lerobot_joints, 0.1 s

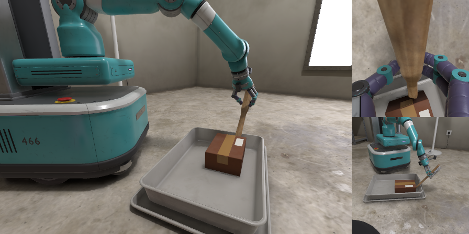R joints -2 81 53 31 34 -1, 653 93 179, 36 33 -87, 77 -63 8, 24, tips 0 -19 121, 10 18 123, -10 19 123. Torso joints 5. Camera 388 -592 333, -4 95 -30, 100 3 -2
{"j1.pos": -2.0, "j2.pos": 80.7, "j3.pos": 52.6, "j4.pos": 31.4, "j5.pos": 34.1, "j6.pos": -1.0, "grip.pos": 22, "thumb_x.pos": 0.0, "thumb_y.pos": -19.4, "thumb_z.pos": 121.2, "index_x.pos": 9.7, "index_y.pos": 18.3, "index_z.pos": 122.7, "middle_x.pos": -9.7, "middle_y.pos": 19.2, "middle_z.pos": 122.7, "t1.pos": 5.3}

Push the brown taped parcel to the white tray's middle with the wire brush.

{"j1.pos": -2.6, "j2.pos": 81.2, "j3.pos": 51.6, "j4.pos": 27.2, "j5.pos": 33.7, "j6.pos": 4.0, "grip.pos": 8, "thumb_x.pos": 0.0, "thumb_y.pos": 1.4, "thumb_z.pos": 111.9, "index_x.pos": 9.7, "index_y.pos": 0.5, "index_z.pos": 115.9, "middle_x.pos": -9.7, "middle_y.pos": 0.3, "middle_z.pos": 115.7, "t1.pos": 5.3}
